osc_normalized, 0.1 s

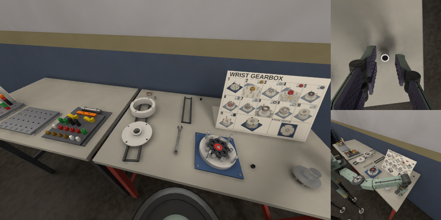R 506 -620 45, 0 0 -100, -18 -98 0, 27. Base. Head 12 42. Camera 238 17 488, 73 15 -67, 21 -98 0

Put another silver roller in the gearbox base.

[0.001, 0.001, -0.014, 0.000, 0.000, 0.000, 0.54, 0.000, 0.000, 0.000, 0.000, 0.000]
